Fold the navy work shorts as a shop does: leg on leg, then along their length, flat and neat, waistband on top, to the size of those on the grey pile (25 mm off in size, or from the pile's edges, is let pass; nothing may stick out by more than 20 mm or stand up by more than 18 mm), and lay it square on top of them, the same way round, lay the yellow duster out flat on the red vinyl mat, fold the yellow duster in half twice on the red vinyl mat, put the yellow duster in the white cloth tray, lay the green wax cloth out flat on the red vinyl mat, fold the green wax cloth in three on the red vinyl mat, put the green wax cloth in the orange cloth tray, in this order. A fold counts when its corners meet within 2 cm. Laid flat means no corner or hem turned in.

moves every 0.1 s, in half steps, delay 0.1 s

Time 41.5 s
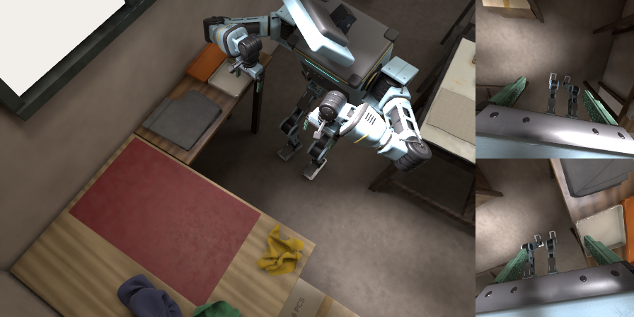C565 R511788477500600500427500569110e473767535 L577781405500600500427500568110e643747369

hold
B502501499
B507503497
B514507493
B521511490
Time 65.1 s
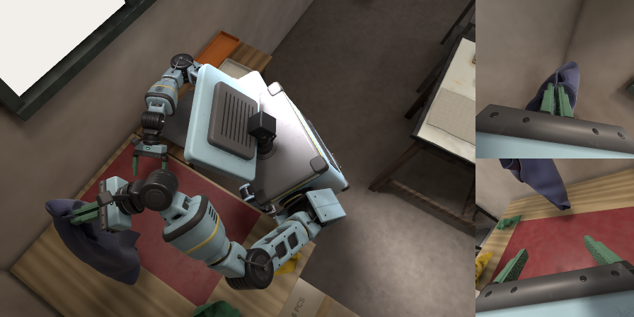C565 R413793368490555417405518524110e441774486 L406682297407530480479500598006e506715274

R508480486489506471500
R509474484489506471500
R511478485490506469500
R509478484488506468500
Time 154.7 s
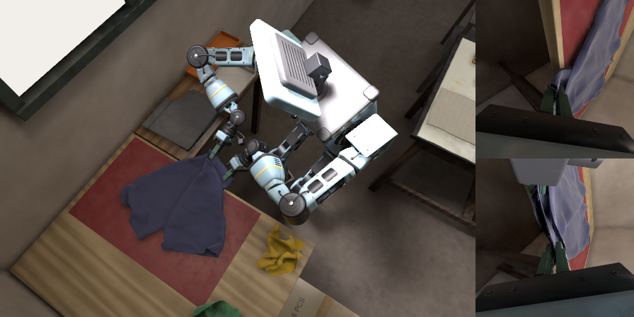C565 R469831407444551435465414462006e458774501 L484837384437570467438429467006e549782333

R482442479503504483500e497444498 L481424476502498505490
R481434476502504480500 L480416475502496505500
R480432475502506480500 L478416474502496505500
R479432477502506480500 L478418474502496505500
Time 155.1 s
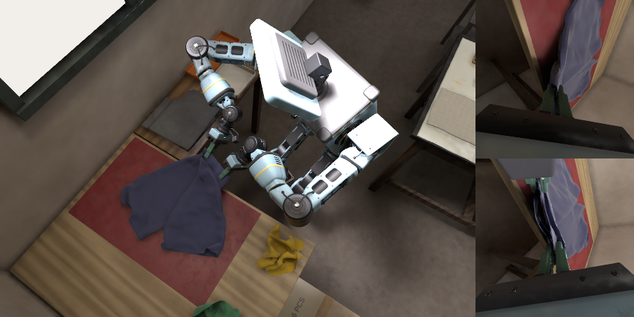C565 R465818402449559437453420462006e458763501 L480820379435569467441427465005e550773329

R481430476501504482500e504442497 L479420472501496507500e511452485
R481426473500502488500 L479418472
R480424470 L481416473498500503500
R480424470500500500500 L481418473498500503500
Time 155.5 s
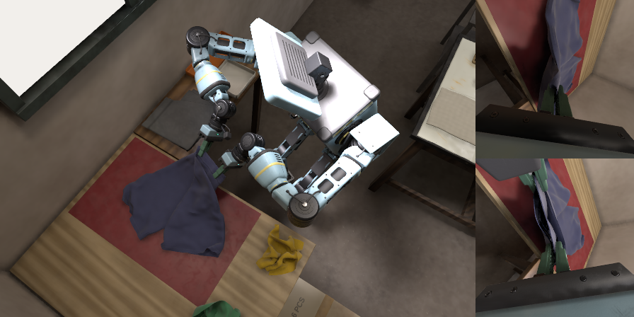C565 R460802396454564439444425463006e458752500 L476803373434566466444425464005e552763326

R480420470498500503500 L479418472498498503500
R480418470e508456486 L479420472498498503500
R479418472498498503500 L480418470498498503500
R479420472 L482418471498500503500
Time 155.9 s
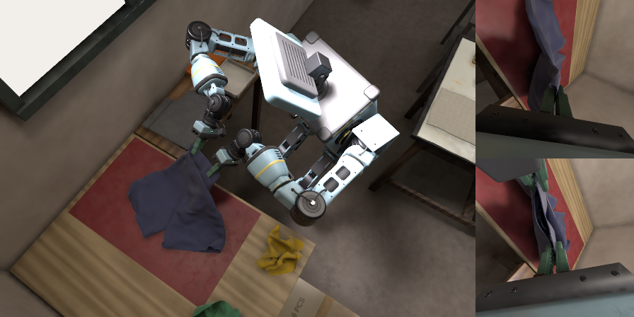C565 R456784389453563438446424464006e460742497 L471785367433565464446424464005e554754325

R479420472498500503500e512460484 L479418472497500505500
R480418470498500503500 L479420472
R479416472498500503500 L481418473498498503500
R479416472 L481416476498498503500
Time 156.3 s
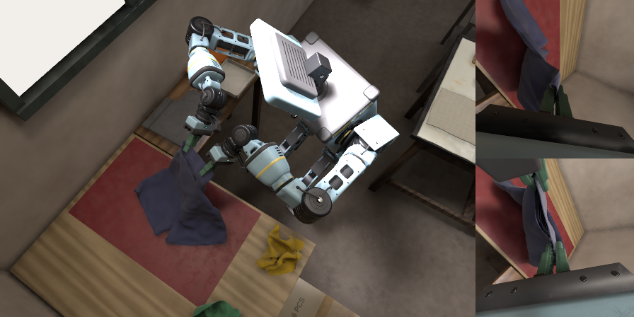C565 R451767383453561437448423464006e462734494 L467767360431563463448422465005e556746325

R481418473498500503500 L481418476498500503500
R480418475495498504500e513468480 L481418473497500505500
R480416475495498504500 L481416473496498507500
R481416476496500507500 L480416475495498509500
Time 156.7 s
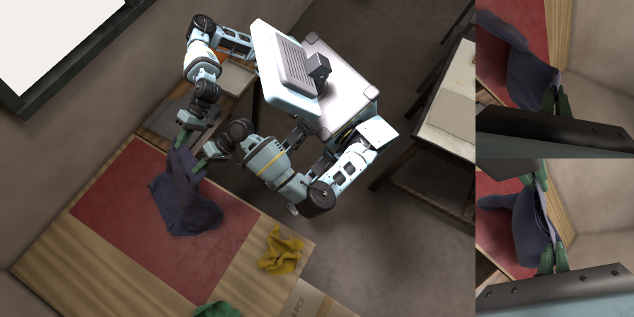C565 R447748377452559435450421465006e465727489 L462749355430561462450421466005e557738327

R481416476496500507500 L479414477496500507500
R480416475494500506500 L480414478494500506500
R480416478494500506500e510490466 L481414476494498506500
R479416479496500507500 L480414478495498509500e500460530
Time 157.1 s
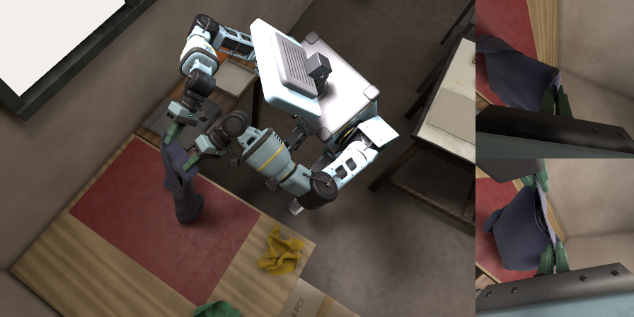C565 R443730372449555433453418468006e467722483 L458730349428556460453418468005e557730331

R479416479497500505500 L480414478495500509500
R481410480494498506500 L482412479496500507500
R481416480494498506500 L484418480496500507500
R484432484496500507500 L485432485
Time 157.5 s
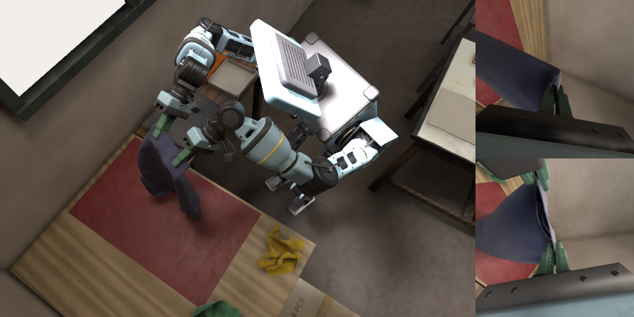C565 R438711367448551431457415469006e471718475 L454712344426552458457415470005e556722339

R490452490 L490452490497498505500
R494474494 L494474494
hold
R500500500496500503500
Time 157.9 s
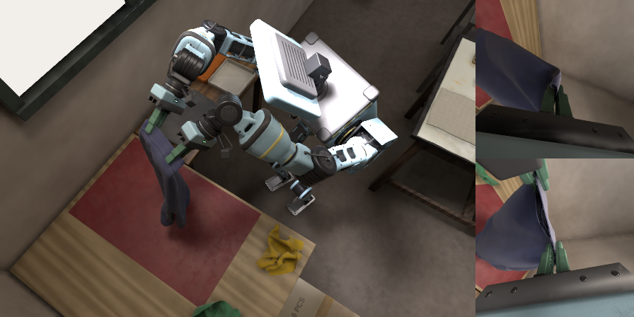C565 R436703365447550431458414470006e475715468 L452703342425550457459413471005e555718345

hold
hold
R500498500
hold
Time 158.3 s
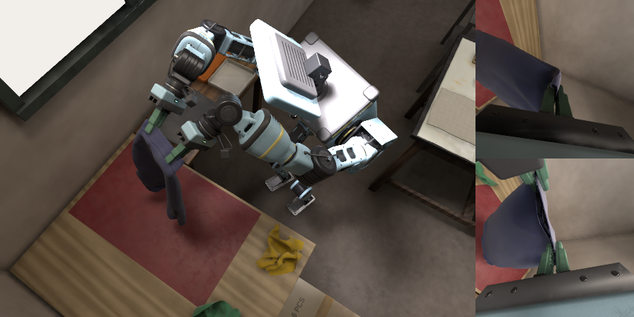C565 R436703365447548430459413471006e474715469 L452703342425550456459413471005e555718345

hold
hold
hold
hold
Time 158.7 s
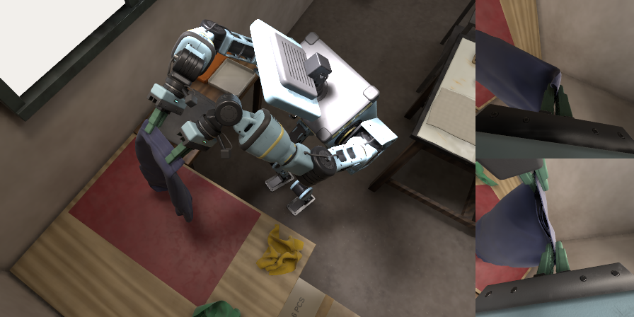C565 R436703365447548430459413471006e474715469 L452703342425550457459413471005e555718345

hold
hold
hold
hold
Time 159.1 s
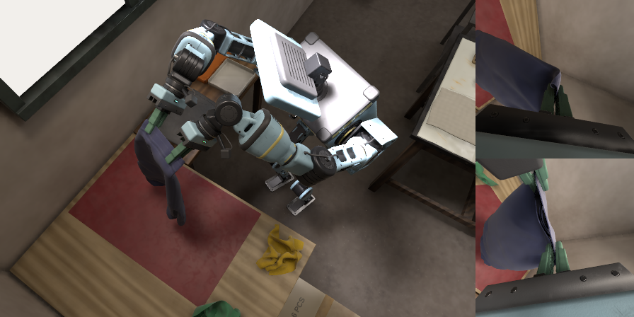C565 R436703365447548430459413471006e474715469 L452703342425550457459413471005e555718345

hold
hold
hold
hold
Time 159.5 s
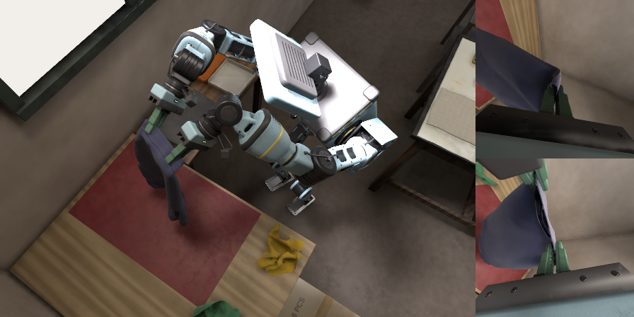C565 R436703365447548430459413471006e474715469 L452703342425550456459413471005e555718345

hold
hold
hold
hold
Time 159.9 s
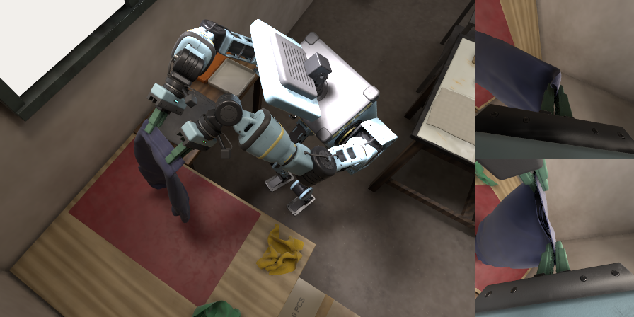C565 R436703365447548430459413471006e474715469 L452703342425550457459413471005e555718345

hold
hold
hold
hold
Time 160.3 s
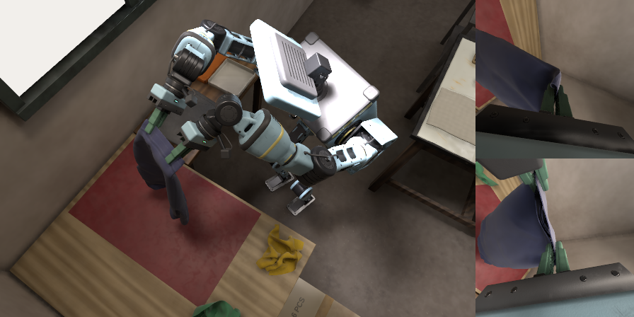C565 R436703365447548430459413471006e474715469 L452703342425550456459413471005e555718345

hold
hold
hold
hold
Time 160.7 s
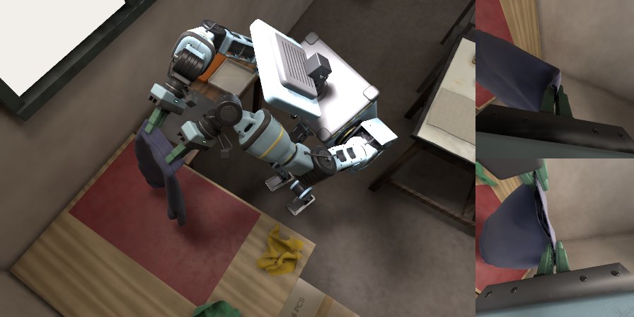C565 R436703365447548430459413471006e474715469 L452703342425550456459413471005e555718345

hold
hold
hold
hold
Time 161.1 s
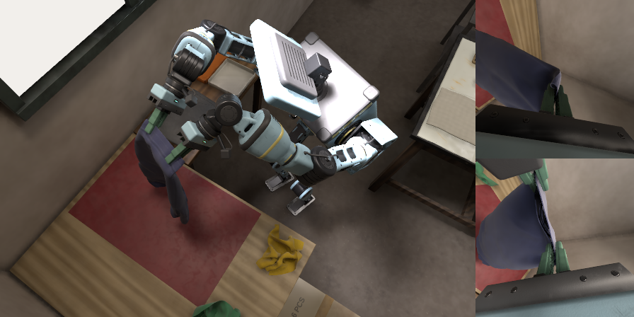C565 R436703365447548430459413471006e474715469 L452703342425550457459413471005e555718345

hold
hold
hold
hold
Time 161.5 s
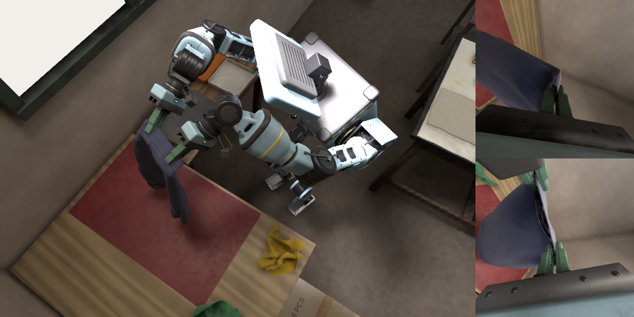C565 R436703365447548430459413471006e474715469 L452703342425550456459413471005e555718345

hold
hold
hold
B499499503
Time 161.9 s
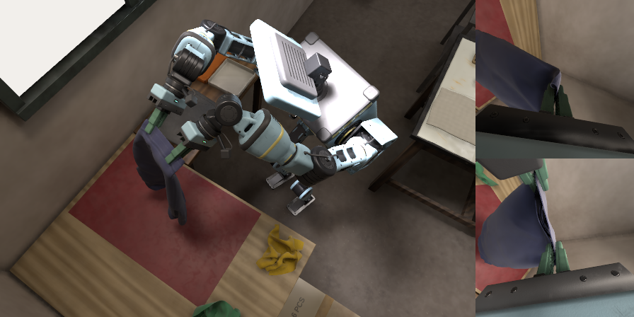C565 R436703365447548430459413471006e474715469 L452703342425550457459413471005e555718345

B497493513
R502498501500500500500 B494485527
B492477541
R499498506 B490472551
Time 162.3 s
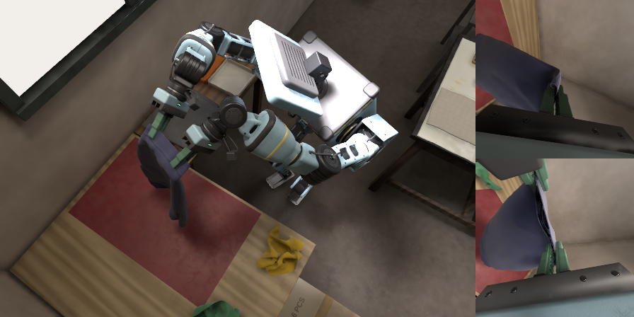C565 R440703360451549428461414468006e473715468 L457703338427550452461413468005e558718347

B488469556
B488468557
B489470554
B490475547
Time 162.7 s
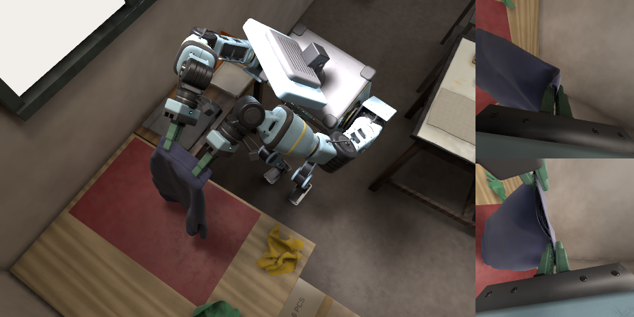C565 R452703350464549420467414462006e467715461 L473703332436550441467413463005e570718356

B493481535
L502500497500500500500 B496488522
L502500497
hold
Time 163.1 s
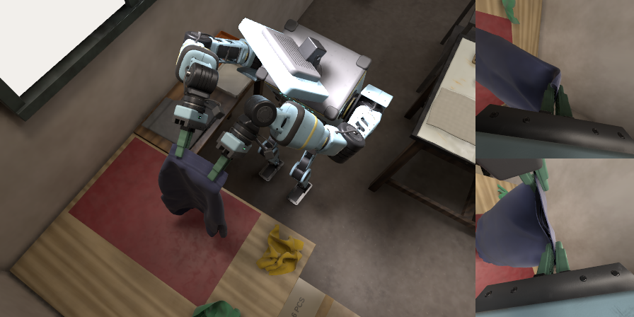C565 R459703346472548417470414460006e463715456 L481703329442550435470413460005e578718364

hold
hold
hold
hold
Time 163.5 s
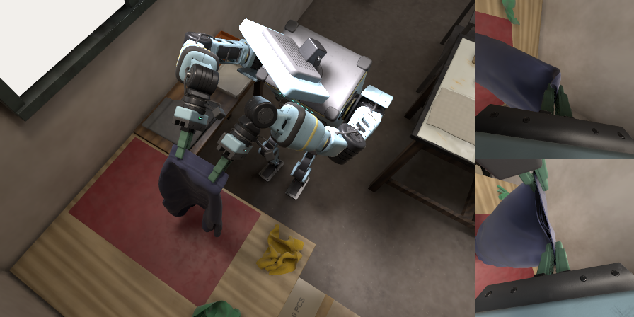C565 R460703345471548417470414460006e463715456 L482703329442550435470413460005e578718364

hold
hold
hold
hold
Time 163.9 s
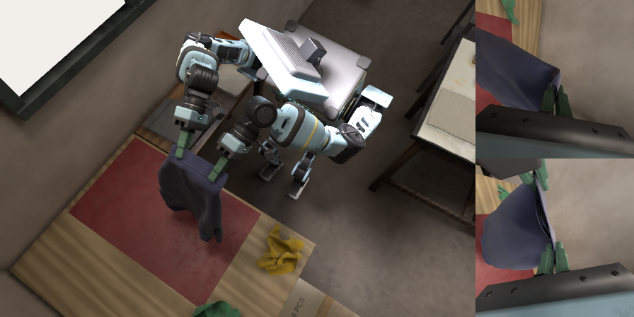C565 R459703345471548417470414460006e463715456 L482703329442550435470413460005e578718364

hold
hold
hold
hold
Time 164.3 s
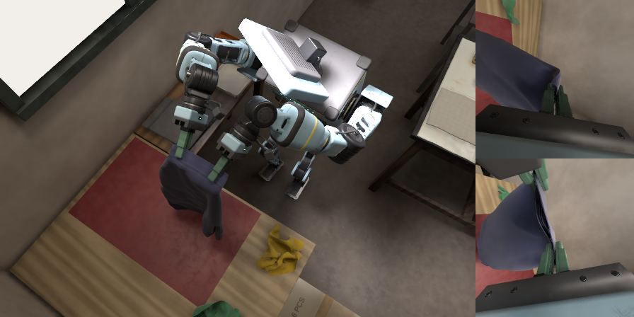C565 R459703345471548417470414460006e463715456 L482703329442550435470413460005e578718364

hold
hold
R495500488499500502500 L495500488499500502500
R490498474496498503500 L489500475496498503500
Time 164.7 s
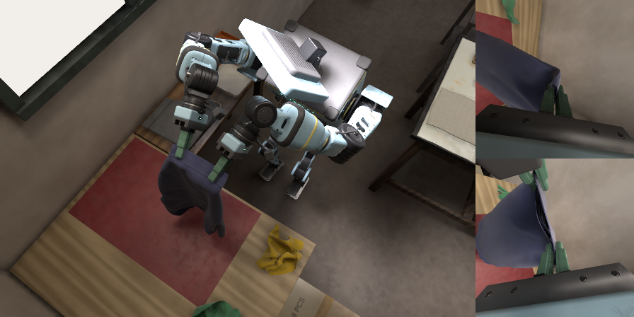C565 R459703345471548417470413460006e463715456 L481703329442550435470413460005e578718364

R481500455495498504500 L482500458495498504500
R474502444493498505500 L478500449494496506500
R474502440492496507500 L477500443492496507500
R474502440490496506500 L477502443489496508500
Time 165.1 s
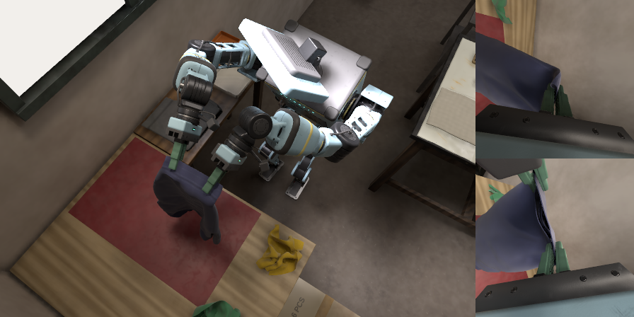C565 R455703335472544415473411463006e466717449 L477703319442546433473411462005e574719366

R475504442486494508500 L477506446488494509500
R479514447485494510500 L481512453487494511500
R487532470492496507500 L488532473492496507500
R499550493499498502500e473518512 L499552490
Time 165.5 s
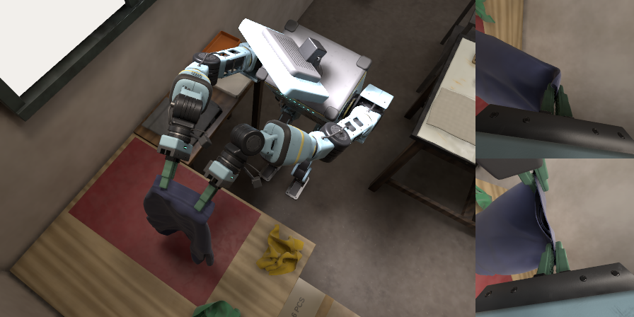C565 R450706323473536410480407469006e471723440 L473706308442537427480407469005e569722368

R505558507503498499500 L505560507503500499500
R510560515504498497500 L509560517506500497500
R518556526507500495500 L517554528507500495500
R522548538508500493500 L524548539508500493500
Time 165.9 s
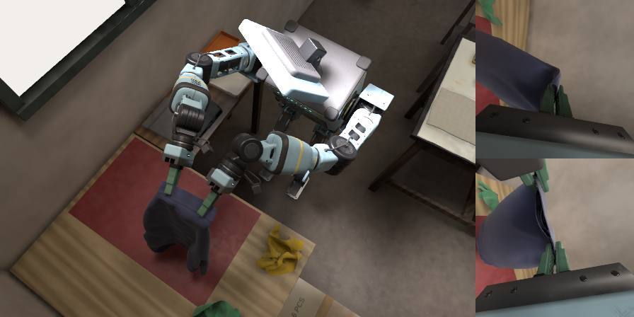C565 R451719325474538411479408467006e464727444 L474719310443539428479408467005e575728359

R529536546507500495500e469496542 L530536544508500493500
R533530551509500496500 L532528550509500496500
R532528553509500496500 L533528551509500496500
R532530550508500493500 L533530548508498493500
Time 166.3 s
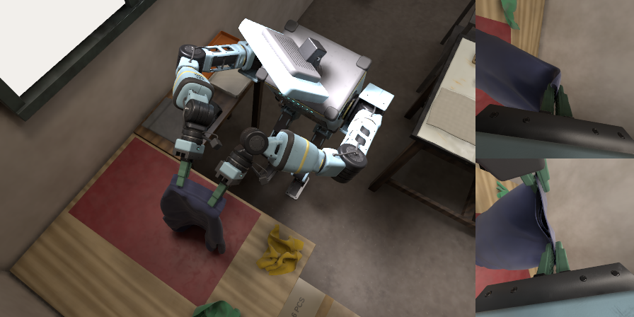C565 R458727335476545414475411461006e457727453 L481727320445545430476411461005e582730353

R531532547508500493500 L531532547508498493500
R533532548510500494500 L532532550510500494500
R533532548510498494500e487496532 L532534550510500494500
R533532548507498495500 L533532548510500494500
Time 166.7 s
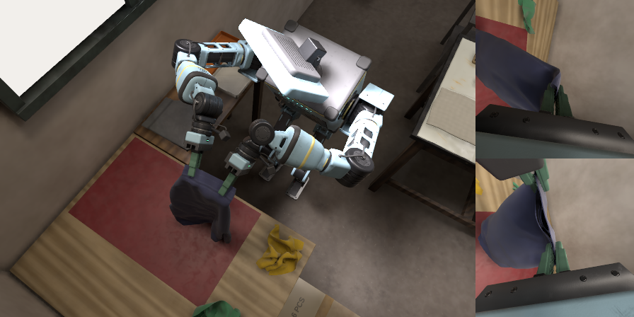C565 R465734346478551417471415455006e452728460 L488734331447552433472415456005e587731350

R530532549507500495500 L531532547507500495500
R530532549510500494500 L529534546507500495500
R531534547510500494500 L531534547508500493500
R531536547509500496500 L533534548510500494500
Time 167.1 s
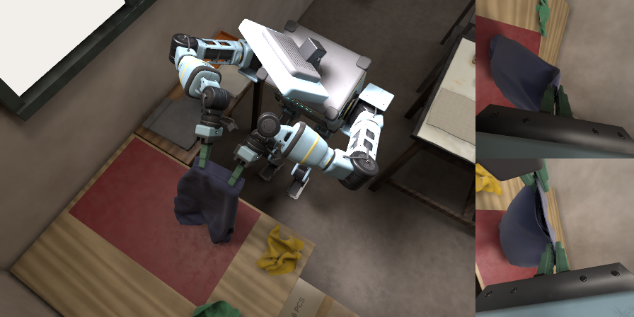C565 R472741357480557420468419450006e449728467 L494741342449558436469419451005e590732348

R531536547507500495500e492500523 L531536547510500494500
R533534548508500493500 L528536548508500493500
R531534547508500493500 L530534549507500495500
R531536547509500496500 L530536549507498495500
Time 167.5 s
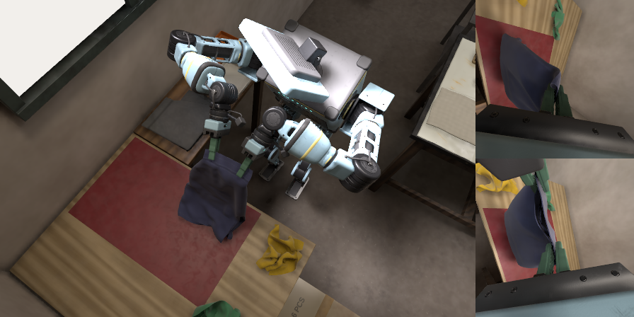C565 R479749367482562424465424446006e447729472 L501749352451564440465423446005e592733347

R531536547509500496500 L531536547507498495500
R531536547507500495500e495502520 L531538547508500493500
R529538546507498495500 L532538545510500494500e503502499
R528536543507498495500 L530536544509500496500e507482504
